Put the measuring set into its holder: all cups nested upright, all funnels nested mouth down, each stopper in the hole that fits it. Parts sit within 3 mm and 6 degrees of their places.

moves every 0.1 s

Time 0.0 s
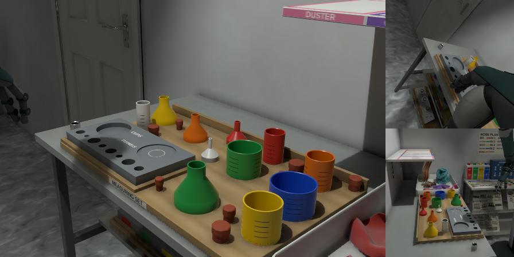C522 R418568418499600500525500597096t515488623i521606624m504606625e424437430

hold
B505500500
B517500500
B532500500
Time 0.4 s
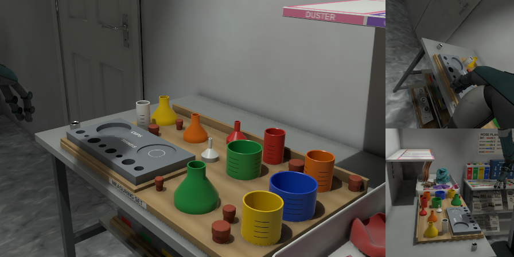C522 R419568420500600500525500597096t515488623i521606624m504606625e426437432

B544500500
B552500500
B554500500
B550500500
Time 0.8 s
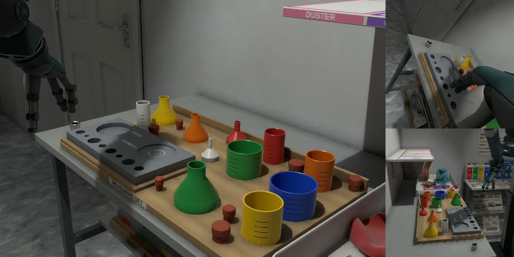C522 R438568436499600500525500597096t515488623i521606624m504606625e442437446

B542500500
B529500500
B513500500
hold
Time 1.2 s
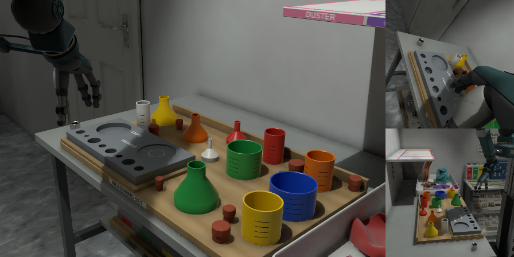C522 R446568443499600500525500597096t515488623i521606624m504606625e452437455

hold
hold
hold
hold
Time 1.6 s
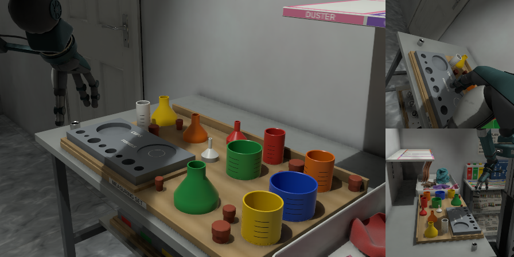C522 R446568443499600500525500597096t515488623i521606624m504606625e452437455

hold
hold
hold
hold
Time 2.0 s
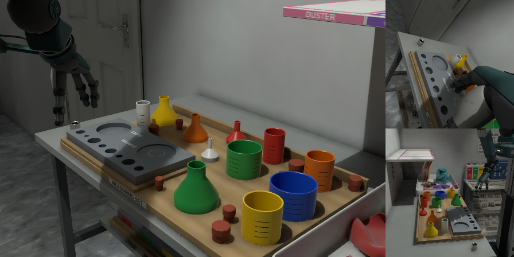C522 R446568443499600500525500597096t515488623i521606624m504606625e452437455

R503500502500501500500t500510501i500490501m500489500
R507500503500502500500t500511501i500488501m500488500
R511500505500503500500t500514501i500487500m500488500
R515500508500504500500t500512500i500489500m500488500
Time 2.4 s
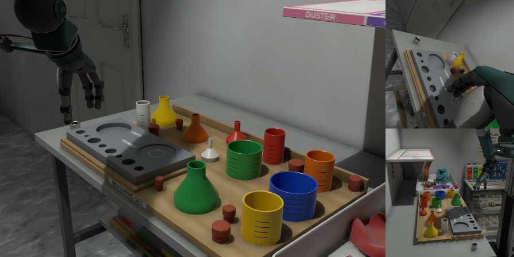C522 R449568445500600500528500596076t515501625i521591625m504593625e454436454

R519499511500506500500t500512500i500488500m500488500
R523498513500506500500t500512500i500488500m500488500
R525498513500506499500t500511500i500488500m500488500
R527498514500506500500t500510500i500494500m500489500
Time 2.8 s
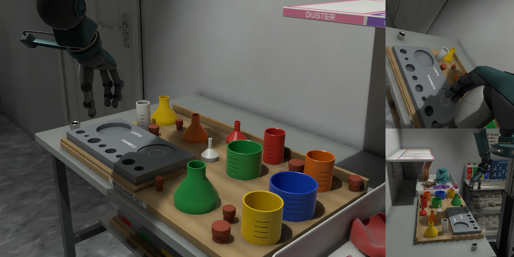C522 R458568450500600500537500593047t515515625i521576625m504577625e461432450

R526497513500506500500t500508500i500495500m500495500
R524497513500506500500t500502500i500496500m500496500
R525497512500505500500t500499500i500499500m500499500
R526497513500505499500t500506499i500495499m500496499
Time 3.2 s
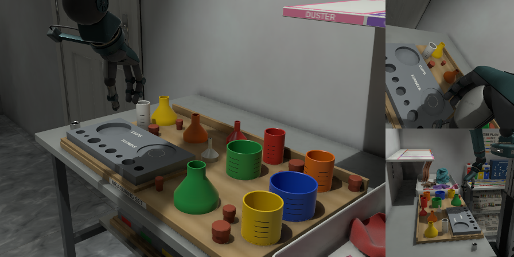C522 R468567456500600500544500590038t515520625i521573625m504573625e466428445

R525498512500505499500t500501500i500499500m500499500
R523499511500504500500t500507499i500495499m500497499
R519498510500503500500t500499500i500501500m500501500
R515498509500502500500
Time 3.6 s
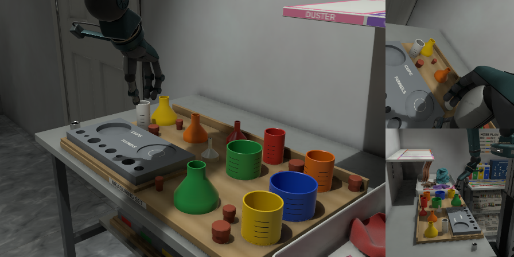C522 R478566462500600500550500587032t515524624i521570625m504571625e470425442

R511499506500502500500
R509499503
R505499501
hold
